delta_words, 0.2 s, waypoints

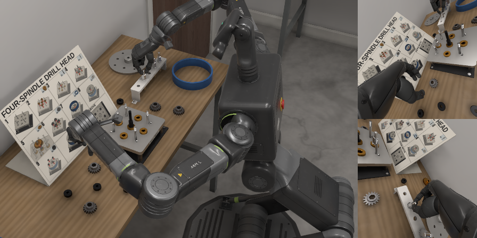R -142 1293 1649, 0 100 0, -98 0 -20, 0, tips 14 35 124, 16 55 126, 6 44 69, -9 40 61, -20 39 55. L -294 1249 1198, 0 100 0, 37 0 -93, 34, tips 15 -22 124, 24 -71 125, 6 -71 125, -10 -40 66, -21 -39 60. Camera 1391, 0 68 73, 100 0 0

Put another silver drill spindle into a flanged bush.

R right 0 open 1t502511497i502488495m500500498r500500498l500500498 L right 0 open 1t500500500i500500500m500500500r500500500l500500500
